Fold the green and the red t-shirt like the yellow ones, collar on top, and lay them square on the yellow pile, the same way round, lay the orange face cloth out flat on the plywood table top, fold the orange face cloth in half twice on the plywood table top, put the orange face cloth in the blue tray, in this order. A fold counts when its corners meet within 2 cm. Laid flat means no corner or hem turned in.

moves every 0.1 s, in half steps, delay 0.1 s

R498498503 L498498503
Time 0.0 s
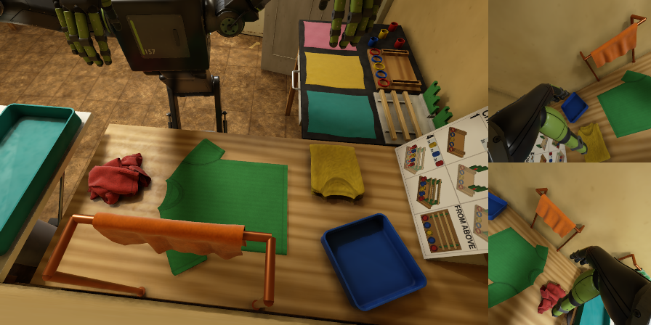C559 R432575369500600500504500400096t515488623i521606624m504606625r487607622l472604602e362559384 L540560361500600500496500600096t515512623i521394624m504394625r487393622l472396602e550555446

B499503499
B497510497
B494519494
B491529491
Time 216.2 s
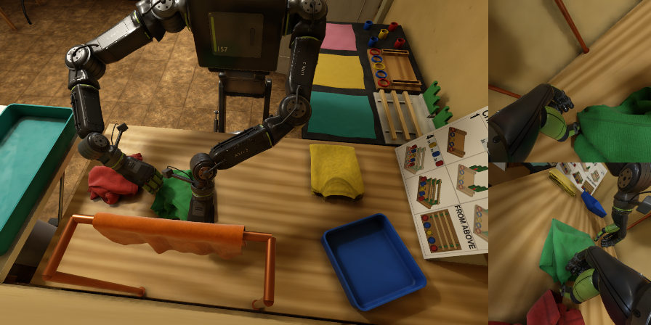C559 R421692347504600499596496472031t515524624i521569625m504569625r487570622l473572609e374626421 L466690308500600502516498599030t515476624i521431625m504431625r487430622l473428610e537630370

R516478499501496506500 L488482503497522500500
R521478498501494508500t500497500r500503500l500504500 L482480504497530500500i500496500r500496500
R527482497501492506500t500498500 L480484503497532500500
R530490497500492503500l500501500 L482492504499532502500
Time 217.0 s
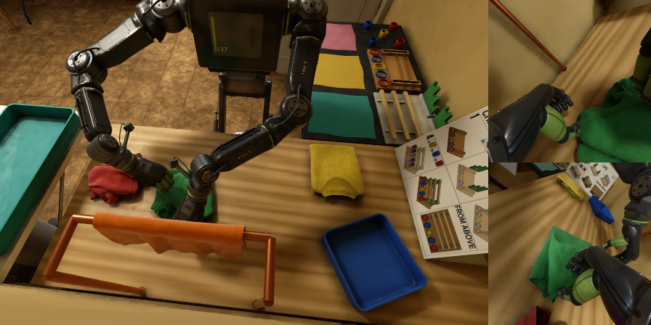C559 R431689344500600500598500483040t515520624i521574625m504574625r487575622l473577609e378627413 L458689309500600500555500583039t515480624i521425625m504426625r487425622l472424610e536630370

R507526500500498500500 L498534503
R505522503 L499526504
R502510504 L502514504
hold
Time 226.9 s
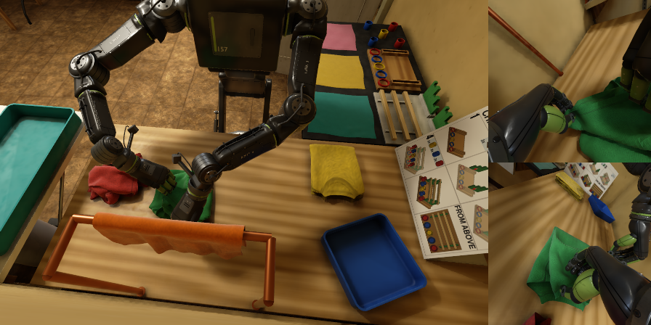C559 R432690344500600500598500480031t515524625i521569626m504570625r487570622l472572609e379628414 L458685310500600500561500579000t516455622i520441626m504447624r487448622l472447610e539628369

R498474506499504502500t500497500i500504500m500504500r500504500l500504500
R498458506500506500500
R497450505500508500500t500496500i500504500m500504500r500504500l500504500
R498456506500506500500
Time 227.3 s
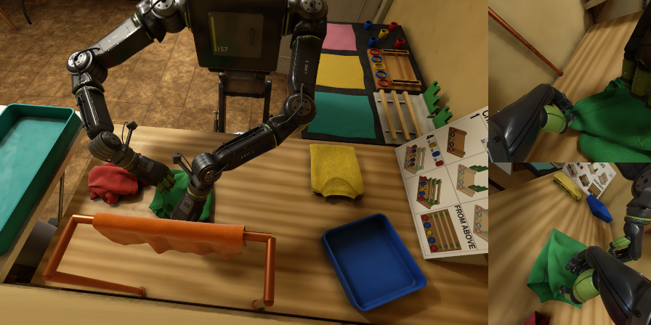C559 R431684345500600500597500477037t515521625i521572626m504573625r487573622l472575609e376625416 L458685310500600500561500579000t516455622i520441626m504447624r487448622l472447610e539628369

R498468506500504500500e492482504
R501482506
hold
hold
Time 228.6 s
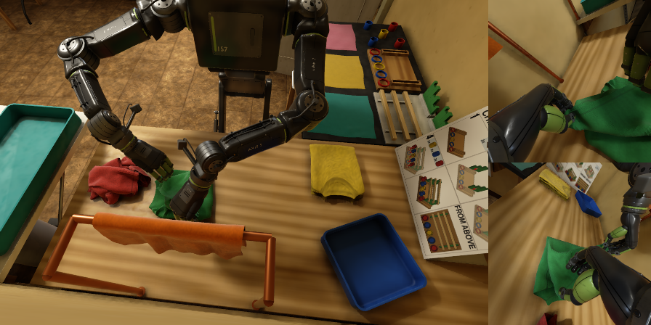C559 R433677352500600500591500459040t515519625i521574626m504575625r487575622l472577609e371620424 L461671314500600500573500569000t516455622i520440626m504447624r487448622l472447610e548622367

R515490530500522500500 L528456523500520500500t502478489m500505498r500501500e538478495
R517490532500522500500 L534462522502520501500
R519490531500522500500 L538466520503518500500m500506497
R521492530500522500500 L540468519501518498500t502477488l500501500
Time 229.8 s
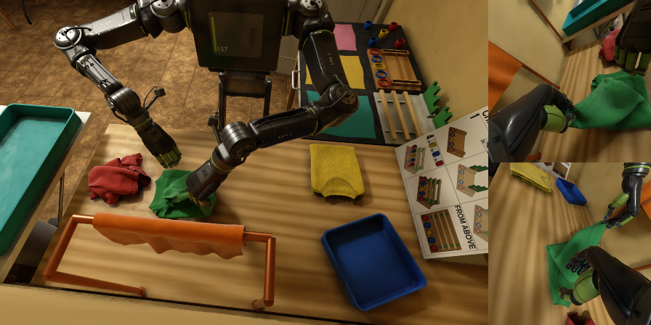C559 R439674363500600500576500435040t515519625i521574626m504575625r487575622l472577609e368617431 L474657321501600500587500549000t516454622i521441626m504447624r487450622l472448610e562617366

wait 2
R501496498 L514500498500502500500
R502496494 L526502491502504501500
R504494488 L539508484502506501500
R504492483 L550512479500508500500
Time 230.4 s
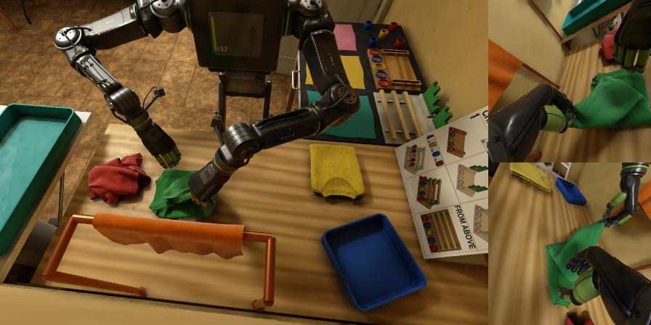C559 R439674362500600500576500435040t515519625i521574626m504575625r487575622l472577609e368617430 L477658319500600500588500547000t516454622i521441626m504447624r487450622l472448610e565618367

R506490482 L552514478500508500500
R505490479 L553516481499508502500
R505492479 L550518484500508500500
R504492481 L552518486500506500500
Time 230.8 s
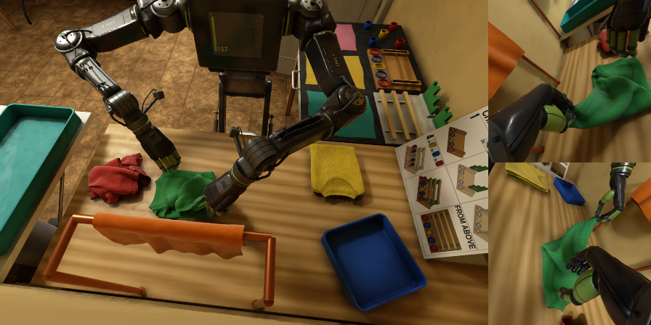C559 R440672357500600500576500435040t515519625i521574626m504575625r487575622l472577609e370618426 L488662314500600500591500542000t516454622i521440626m504447624r487450622l472448610e571621369

R504492481 L551520490500504500500
R505492479 L549526493500506500500
R507492480e509496477 L546530494e520510510
R504492481 L543532494500504500500
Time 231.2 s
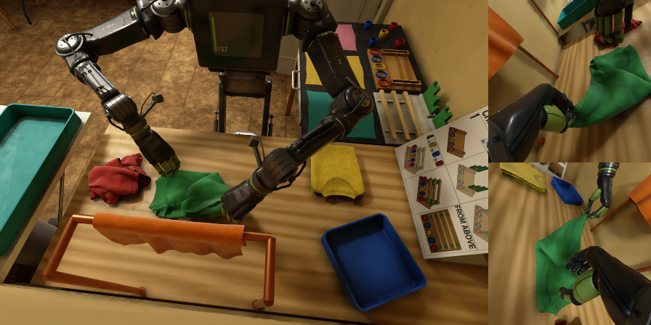C559 R440671352500600500576500435040t515519625i521574626m504575625r487575622l472577609e371618423 L498667312500600500593500538000t516454622i521440626m504447624r487450622l472448610e577624371

R504492481 L542536496500504500500
R504492481 L538540498500504500500
R506492482 L540542496
R506494485 L537542497500502500500
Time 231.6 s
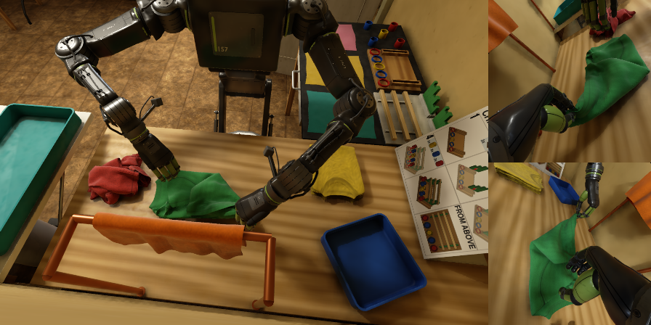C559 R441670347500600500576500435040t515519625i521574626m504575625r487575622l472577609e373618419 L507676310500600500594500535000t516454622i521440626m504447624r487450622l472448610e580628374

R504494483 L534544497500502500500
R503492485 L531544498500502500500
R503494490 L524536500500502500500
R503496492 L516524502
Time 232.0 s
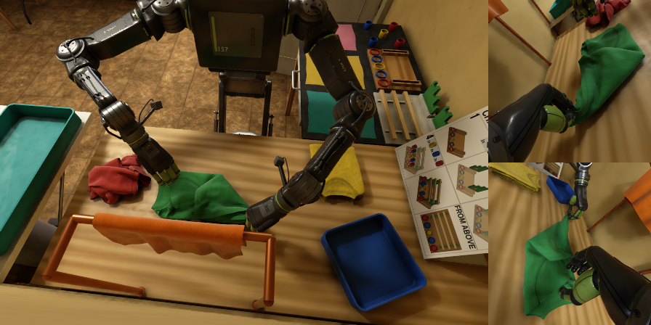C559 R441669344500600500576500435040t515519625i521574626m504575625r487575622l472577609e374619416 L514686309500600501594500534000t516454622i521440626m504447624r487450622l472448610e581632376

L508512503
hold
hold
hold
hold
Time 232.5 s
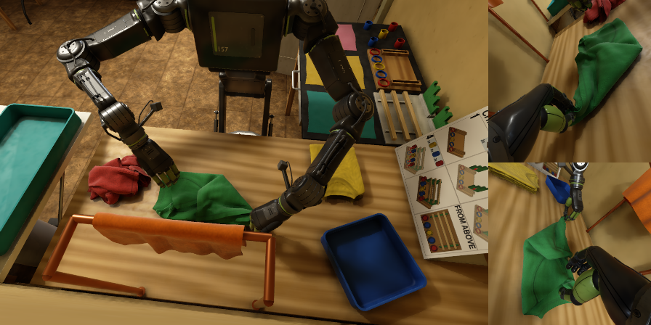C559 R441669343500600500576500435040t515519625i521574626m504575625r487575622l472577609e375619416 L515689309500600501594500534000t516454622i521440626m504447624r487450622l472448610e581633376

hold
hold
R500498503
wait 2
R510498493500496500500
R523500482502492501500
R535502468500484500500
R544506460500480500500
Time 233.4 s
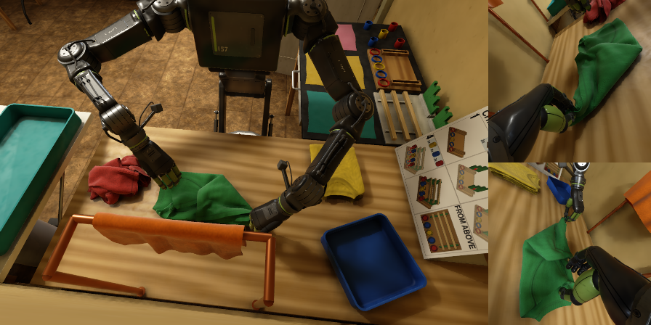C559 R444669340500600501579501438040t515519625i521574626m504575625r487575622l472577609e378620410 L515689309500600501594500534000t516454622i521440626m504447624r487450622l472448610e581633376

R547508458500478500500
R547512458500476500500
R546516457498476499500
R542520459498476499500
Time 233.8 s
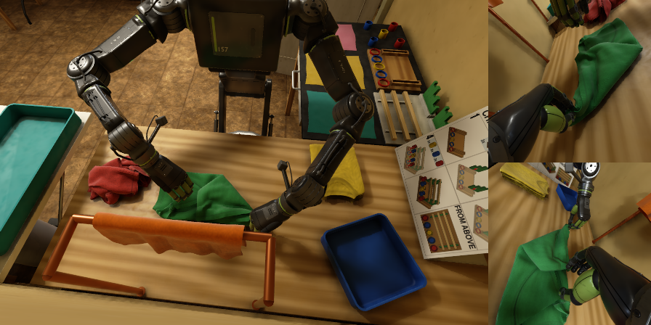C559 R454672330500600501588501453040t515519625i521574626m504575625r487575622l472577609e389623398 L515689309500600501594500534000t516454622i521440626m504447624r487450622l472448610e581633376

R541524460499474502500
R538530464499474502500
R532540469498478499500
R524550477498484499500
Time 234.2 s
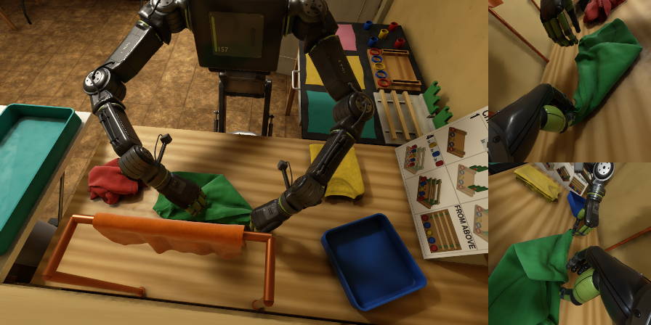C559 R463679321500600501596501471040t515519625i521574626m504575625r487575622l472577609e403627389 L516689309500600501594500534000t516454622i521440626m504447624r487450622l472448610e582633376

R514556488
R508560499e527520493
R503550502e520518497
R500534503
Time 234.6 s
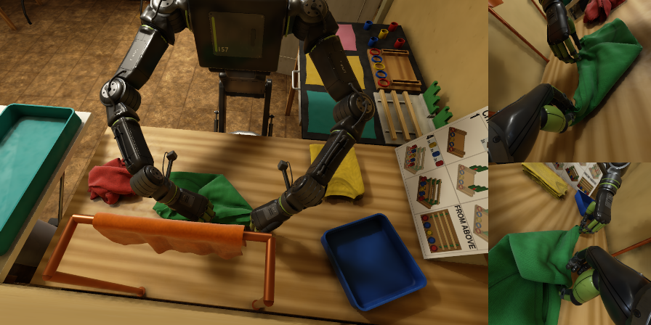C559 R466691318500600501597500476040t515519625i521574626m504575625r487575622l472577609e410632388 L516689309500600501594500534000t516454622i521440626m504447624r487450622l472448610e582633376

R499516502
R499502502
hold
hold
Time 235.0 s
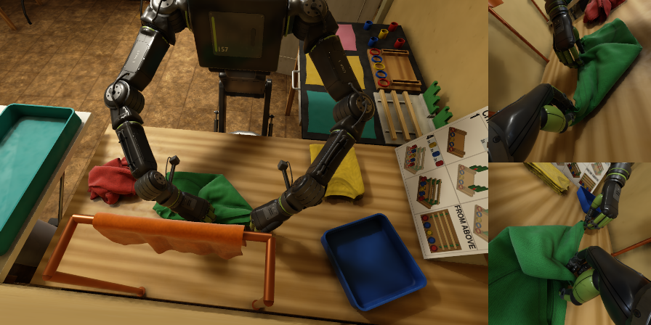C559 R466695318500600500597500476040t515519625i521574626m504575625r487575622l472577609e410633388 L516689309500600501594500534000t516454622i521440626m504447624r487450622l472448610e582633376

hold
hold
R498498503
hold
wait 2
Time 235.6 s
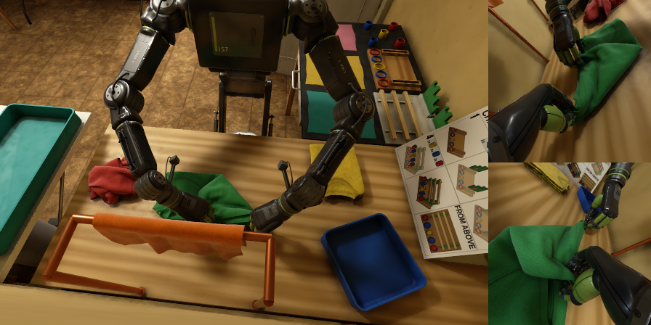C559 R466695318500600500597500476040t515519625i521574626m504575625r487575622l472577609e410634388 L516689309500600501594500534000t516454622i521440626m504447624r487450622l472448610e582633376

Rt500506499i500497499m500499499r500493500l500494500
Rt501512498i500494499m500497499
Rt501518496i500491498m500496499
Rt502517496i500491499m500496500l500498500
Rt502520493i500488497m500493499r500498500l500498500
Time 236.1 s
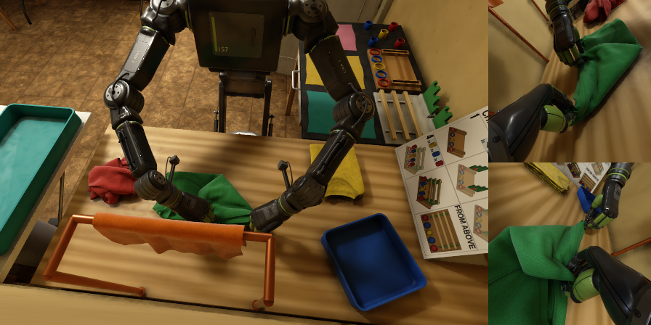C559 R466695318500600500597500476018t516535621i521566624m504571624r487568622l472571609e410634388 L516689309500600501594500534000t516454622i521440626m504447624r487450622l472448610e582633376

Rt502518493i500489497m500493498r500497500l500496500
Rt501515494i500489497m500492498r500496500l500495500
Rr500496500
Rt501511496i499490497m500495500r500496500l500496500
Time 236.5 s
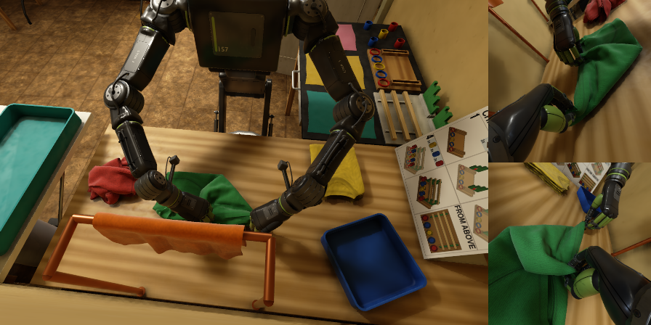C559 R466695318500600500597500476001t517546618i521561623m504563623r487564622l472566610e410634388 L516689309500600501594500534000t516454622i521440626m504447624r487450622l472448610e582633376

Rt501512496i499489497m500496500r500496500l500497500
Rt501513494i499488496m500495499l500496500
Rt502513494i500486496m500495499r500497500
Rt502514493i500485495m501494498r500497500l500497500
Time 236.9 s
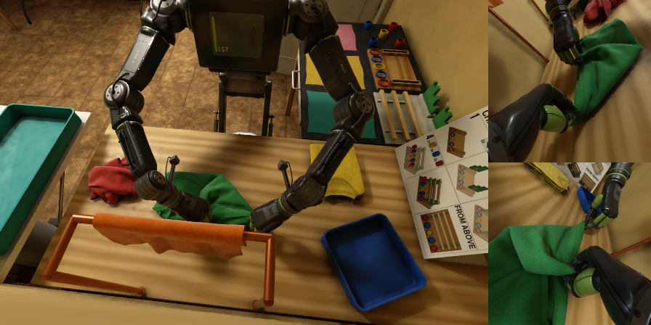C559 R466695318500600500597500476000t517547619i521561624m504562624r487560622l472562610e410634388 L516689309500600501594500534000t516454622i521440626m504447624r487450622l472448610e582633376

hold
Rt501515493i499485495m500494498r500498500l501498500
Rm500494498
Rt501516492
Rt501517492i498484494m500493498r500499500l500498500
hold
R500492503r500498500
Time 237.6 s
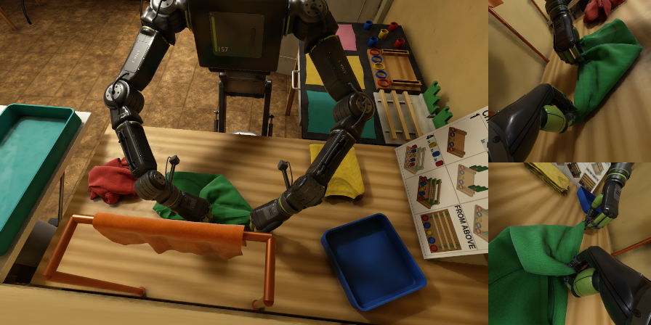C559 R466695318500600500597500476000t517546620i520561625m503560625r487557622l473558610e410633388 L516689309500600501594500534000t516454622i521440626m504447624r487450622l472448610e582633376

R501484506i500483493m501493497
R503476510500502500500t502518491l500499500
R506468512500504500500
R509462511500506500500i498483494
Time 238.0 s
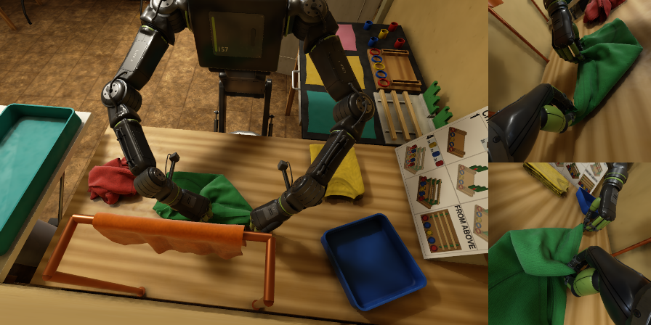C559 R467691320500600500597500474000t517547620i522561625m504560625r487555622l472557610e408632389 L516689309500600501594500534000t516454622i521440626m504447624r487450622l472448610e582633376

R507458510500506500500
R509464509500504500500m500492497
R505472506500504500500i500482493r500499500
R504482505
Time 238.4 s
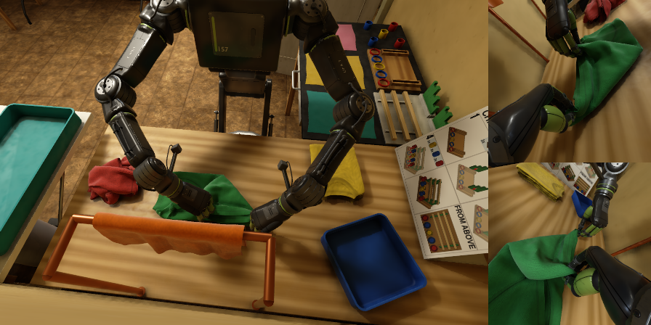C559 R468683321500600500596500471000t516546620i520561626m504560625r487555622l472557610e405629389 L516689309500600501594500534000t516454622i521440626m504447624r487450622l472448610e582633376

Rt502519491l500499500
hold
Rm501492497
Ri499481493r500499500
hold
R504492505500502500500
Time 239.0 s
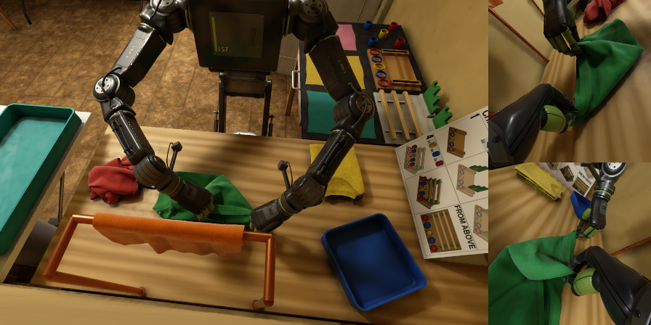C559 R468683321500600500596500470000t518546621i523560626m504560625r487554622l472556610e405629389 L516689309500600501594500534000t516454622i521440626m504447624r487450622l472448610e582633376

R510482510500504500500t501520490m500491496l500499500 L502498501500502500500
R517468517498508499500 L502496501
R525456523498512499500e486476500 L502496501500502500500
R530452527499514502500 L502494501497504500500
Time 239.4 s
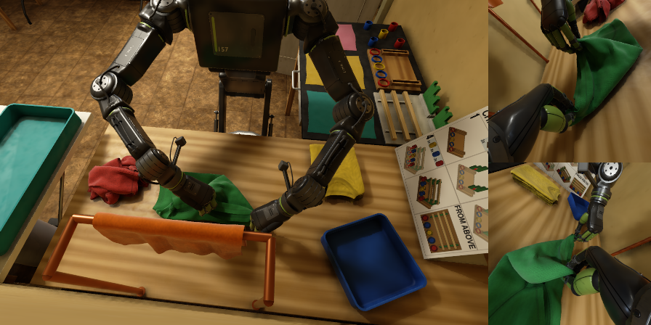C559 R472677324500600500594500465000t518546621i523560626m503559625r487553622l472555610e402626390 L516689309500600501595500532000t516454622i521440626m504447624r487450622l472448610e581633376

R533454529500514500500r500499500 L503494502497504500500
R534462532500516500500 L503496502500504500500
R538466532500516500500 L502496501
R543472536500516500500 L502494501500504500500
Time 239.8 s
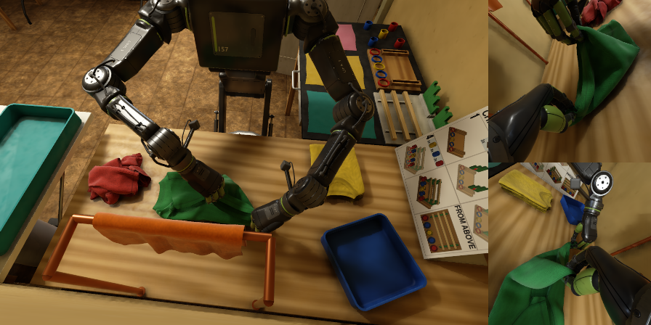C559 R480668330500600500589500454000t518546621i523560626m503559625r487553622l472555610e400621389 L516688309500600500596500530000t516454622i521440626m504447624r487450622l472448610e581633376

R546484538500516500500 L503494502
R546494538500516500500 L505494503500502500500
R549496538501514498500 L505494503500504500500
R549498538501514498500 L503494502
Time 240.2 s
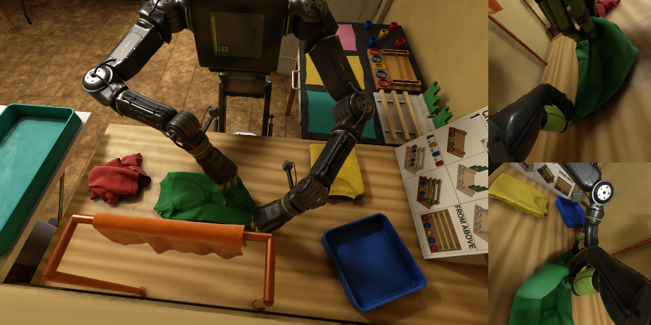C559 R490666338500600500583500444000t517547621i523560626m503559625r487553622l472555610e403621387 L517687309500600500596500527000t516454622i521440626m504447624r487450622l472448610e581632376

R551500539500514500500 L502494501498502499500
R549502538500514500500 L502494501498502499500
R550500536500514500500 L503494502500502500500
R552502534500512500500 L502494504
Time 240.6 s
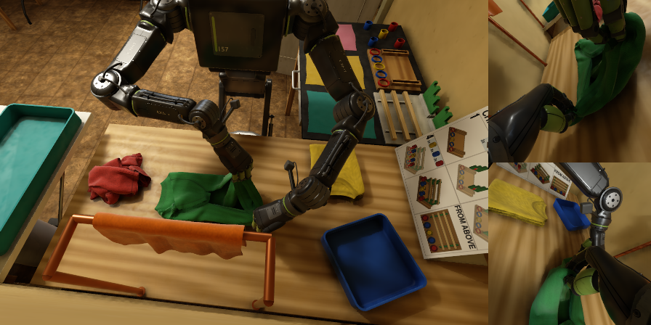C559 R501667345500600500576500435000t517547621i523560626m503559625r487553622l472555610e410623384 L518687309500600500597500526000t516454622i521440626m504447624r487450622l472448610e581632376

R551504532500512500500e543508484 L502494504
R549512528500512500500e545508485 L502494504500502500500
R547518524500512500500 L502494504
R544528521500512500500 L501496506
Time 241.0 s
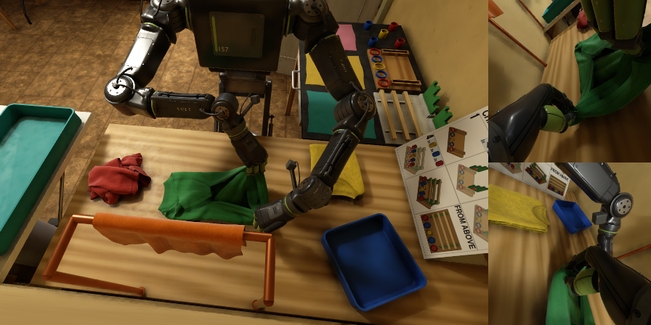C559 R513670351500600500570500429000t517547621i523560626m503559625r487553622l472555610e419625381 L519686309500600500597500525000t516454622i521440626m504447624r487450622l472448610e582632376

R542536517498510499500 L501496506
R540542514498508499500 L501496506
R535546510500508500500 L502494504
R529542508500506500500 L502496504
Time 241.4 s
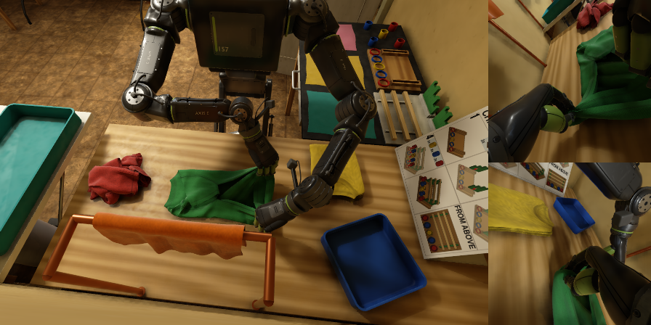C559 R521679354500600500565500424000t517547621i523560626m503559625r487553622l472555610e429632381 L519686310500600500597500525000t516454622i521440626m504447624r487450622l472448610e583632376

R518530506
R509516504498502499500
hold
hold
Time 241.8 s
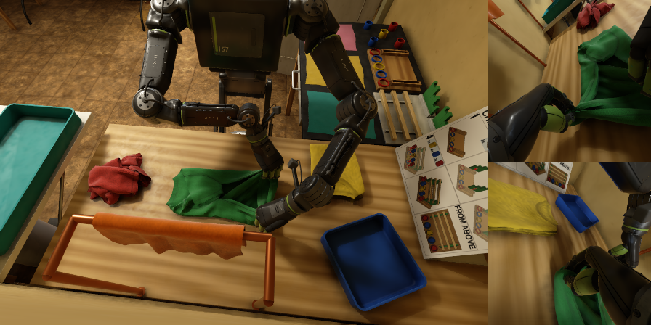C559 R525684354500600500564500423000t517547621i523560626m503559625r487553622l472555610e432635382 L520686310500600500597500525000t516454622i521440626m504447624r487450622l472448610e583632376

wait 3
L497496505
R499498502
hold
hold
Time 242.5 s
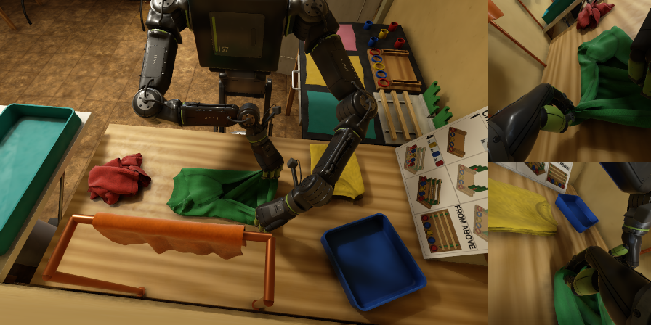C559 R524684354500600500564500423000t517547621i523560626m503559625r487553622l472555610e432635382 L519685310500600500597500525000t516454622i521440626m504447624r487450622l472448610e583632377

R500498510500502500500 L502498501
R502498518500504500500 L504500501
R505502528500506500500 L506504499
R507504535502508501500e512506501 L508508499
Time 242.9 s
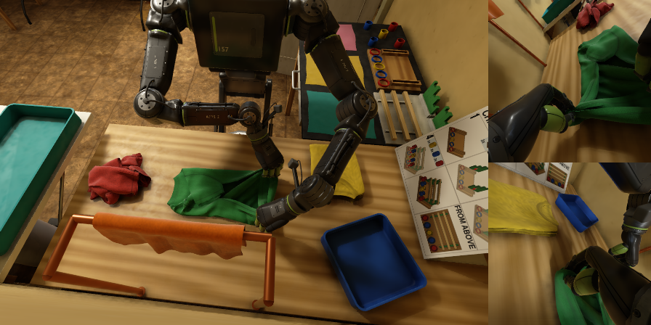C559 R525684357500600500561500421000t517547621i523560626m503559625r487553622l472555610e433636382 L520686310500600500597500525000t516454622i521440626m504447624r487450622l472448610e583632377

R509508536502510501500 L510512500
R512512535500510500500 L512514501
R511520533500510500500 L510516500
R509524529500510500500 L509520501e497502500
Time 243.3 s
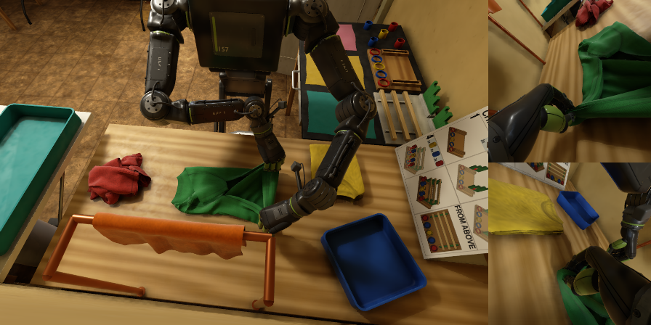C559 R528687364500600500555500417000t517547621i523560626m503559625r487553622l472555610e437639384 L523690309500600500597500525000t516454622i521440626m504447624r487450622l472448610e583633377

R510528524500508500500 L506520502
R512528521500508500500 L507518500
R510524517500506500500 L504516501
R506518512500504500500 L503510500
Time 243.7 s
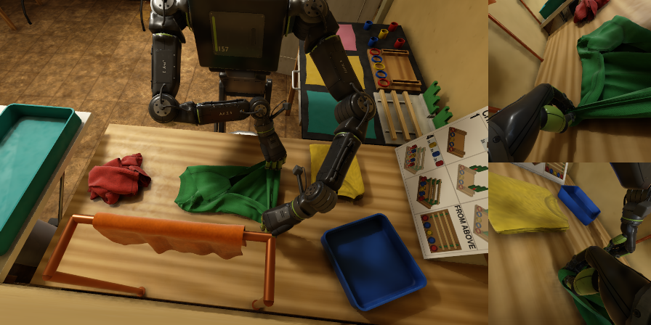C559 R530694368499600500550500413000t517547621i523561626m503559625r487553622l472555610e441644386 L525695309500600500597500525000t516454622i521441626m504447624r487450622l472448610e583634378

R503508510
hold
hold
hold
R502498504t501516492i497483493m501493497r500501500l500501500 L499496504498498499500t502481491i499517493m500504498r500498500l500499500
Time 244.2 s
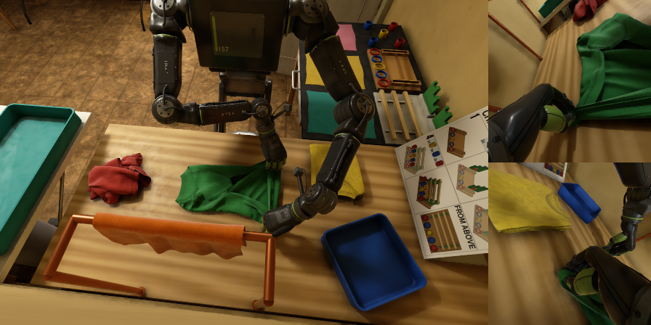C559 R530695368499600500549500413000t517547621i523561626m503559625r487553622l472555610e441645387 L525695309500600500597500525000t516454622i521441626m504447624r487450622l472448610e583635378

R502498501501498498500t500502499i498491497m501498499r500506500l500505500 L501494506t500495498i499509497m500498500r500494500l500495500
R502498501t499483503i498505499m501508500r500510500l500514500 L501494506t499516502i499494499m500488501r500483500l499487500
R500498500t499478503i500508499m501510500r500515500l500511500 L499492504t498521502i499490499r500485500l500483500
Rt499476503i500511500m500512501r500511500 Lt498523502i500488499m500485501r500490499l500490500
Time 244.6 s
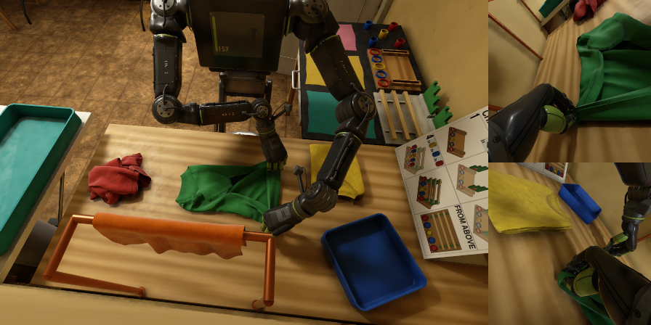C559 R531695368500600500550500413014t516535623i521563625m504565625r487562622l472566610e441645387 L525695310500600499597500526013t516465623i521437625m504438625r487436622l472436610e584635378

Rt499488501i500507500m500505500r500508500l500506500 Lt499512501i500493500m500492500r500494500l501492499
Rt500496500i500502500m500501500 Lt500503500
Rt500501500 Lm500499500
Ri500499500 Li500501500r500499500
